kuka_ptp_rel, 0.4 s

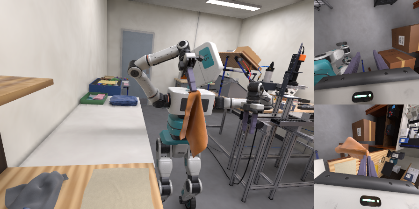R joints 151 40 -96 97 -74 91 -25, 462 -169 1325, 69 5 -72, 72 -13 68, 4. L joints 108 59 -73 118 108 -110 -27, 379 256 1084, 14 0 -99, 99 0 14, 50. Torso joints 330. Base. Camera 1134 -466 1455, -94 19 -29, 17 98 9

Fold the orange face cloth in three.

R: GRIP(0.0)
SET_base({forward -131.2, left 0.0, turn_left -0.10})
